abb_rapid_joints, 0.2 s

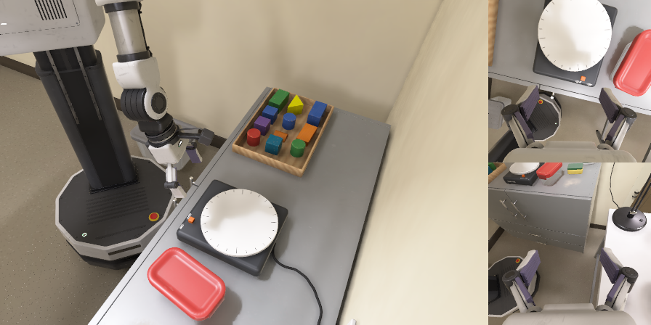R joints 112 34 79 58 -55 42, 635 -345 162, 36 75 -56, 89 -46 -6, 96. L joints 124 -6 98 138 22 -80, 609 275 165, 18 29 -94, 84 -55 -1, 96. Torso joints 780. Camera 1115 200 784, -62 25 -74, 33 94 5
T_ROB_R: MoveAbsJ [111.5,33.7,78.7,58.4,-54.9,42.0], vmax, fine, tool0;
T_ROB_R: g_MoveTo 96.0;
T_ROB_L: MoveAbsJ [124.3,-5.6,97.5,138.3,22.3,-80.0], vmax, fine, tool0;
T_ROB_L: g_MoveTo 96.0;
Set_torso [780.2];

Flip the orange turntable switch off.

Stop;
